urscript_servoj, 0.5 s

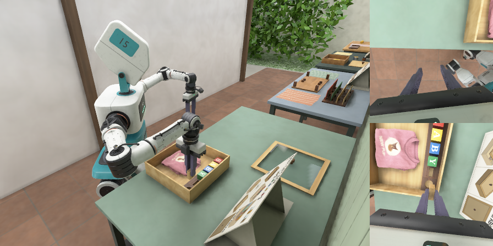R joints 114 72 -102 114 101 -98 -5, 389 -350 142, -1 -1 -100, 73 -68 0, 17. L joints 103 52 -91 110 101 -96 24, 425 231 136, 0 0 -100, -56 -83 0, 60. Torso joints 290. Base. Camera 352 -1090 801, 2 88 -48, 100 -4 -3
servoj([1.9966, 1.2567, -1.7775, 1.9821, 1.7712, -1.7137, -0.0931]) # right
rq_move(221) # right
servoj([1.7986, 0.9097, -1.5906, 1.9125, 1.7615, -1.6745, 0.4181]) # left
rq_move(136) # left
set_torso([0.290])
set_base([0.000, 0.000, 0.0000])

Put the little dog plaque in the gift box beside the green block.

servoj([1.8951, 1.0957, -1.8011, 1.9660, 1.7318, -1.5699, 0.0416]) # right
rq_move(235) # right
servoj([1.7984, 0.9103, -1.5903, 1.9137, 1.7619, -1.6737, 0.4187]) # left
set_base([0.000, 0.000, 0.0002])
